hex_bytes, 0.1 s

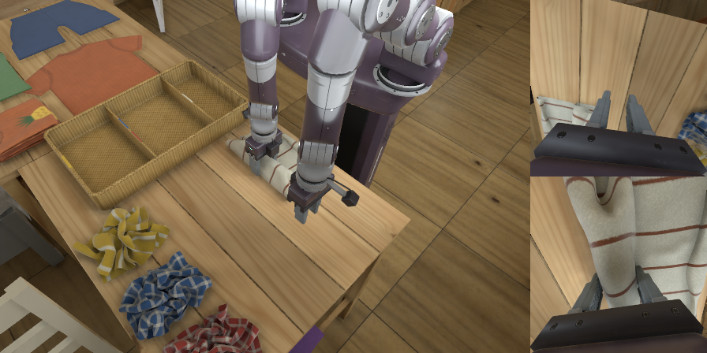R -8 814 670, 0 100 0, 73 0 68, 56. L 93 715 443, -1 100 0, -72 -1 -69, 30. Base. Camera 831, 0 79 61, 100 1 0

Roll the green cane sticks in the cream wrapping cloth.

7F67F87F38008008007C3800800800800800800AE0800800800
